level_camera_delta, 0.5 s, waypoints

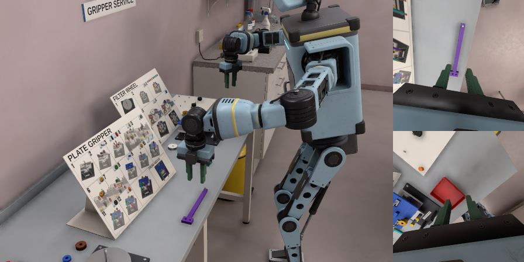R 162 658 1856, 0 100 0, 80 0 61, 35. L -10 704 1079, 1 100 0, 92 -1 -39, 35. Base. Camera 828, -1 44 90, 100 1 0

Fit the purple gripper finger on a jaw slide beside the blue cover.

R500500500 L483568467500495501500 B500500500
